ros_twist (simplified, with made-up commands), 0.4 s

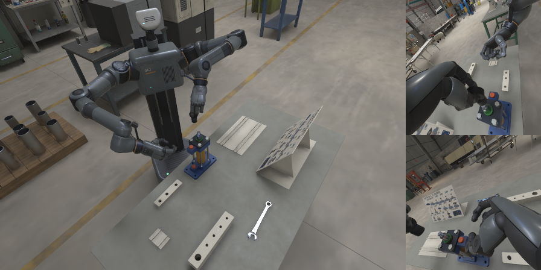R 633 -97 1086, -43 77 -47, 90 40 -17, 14, tips 17 26 108, 26 67 109, 6 44 75, -13 41 67. L 546 55 1152, -1 -16 -99, -92 39 -6, 0, tips 16 -40 122, 24 -52 123, 6 -45 63, -14 -42 56. Base. Camera 1355 -188 1839, -67 23 -70, 38 92 -6

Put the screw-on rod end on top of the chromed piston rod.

right_twist: {linear: {x: 0.002, y: 0.000, z: -0.001}, angular: {x: 0.00, y: 0.00, z: 0.00}}
right_gripper: {position: 0.014}
right_thumb: {thumb_x: 0.000, thumb_y: 0.000, thumb_z: 0.000}
right_index: {index_x: 0.000, index_y: 0.000, index_z: 0.000}
right_middle: {middle_x: 0.000, middle_y: 0.000, middle_z: 0.000}
right_ring: {ring_x: 0.000, ring_y: 0.000, ring_z: 0.000}
left_twist: {linear: {x: -0.001, y: -0.001, z: -0.001}, angular: {x: 0.00, y: 0.00, z: 0.00}}
left_gripper: {position: 0.000}
left_thumb: {thumb_x: 0.000, thumb_y: 0.000, thumb_z: 0.000}
left_index: {index_x: 0.000, index_y: 0.000, index_z: 0.000}
left_middle: {middle_x: 0.000, middle_y: 0.000, middle_z: 0.000}
left_ring: {ring_x: 0.000, ring_y: 0.000, ring_z: 0.000}
cmd_vel: {linear: {x: 0.014, y: 0.000}, angular: {z: 0.022}}
